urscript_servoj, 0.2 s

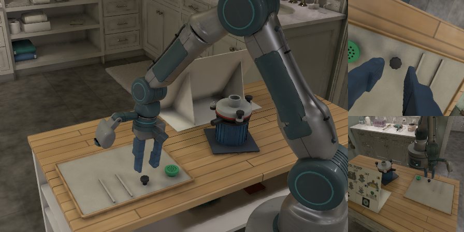R joints -32 27 114 12 36 14, 441 294 81, -2 14 -99, -14 98 14, 38. Torso joints 185. Camera -511 624 805, 80 -37 -48, -41 -91 2
servoj([-0.5573, 0.4750, 1.9843, 0.2177, 0.6352, 0.2426])
rq_move(146)
set_torso([0.185])

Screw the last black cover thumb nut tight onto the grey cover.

servoj([-0.5589, 0.4787, 1.9854, 0.2138, 0.6290, 0.2489])
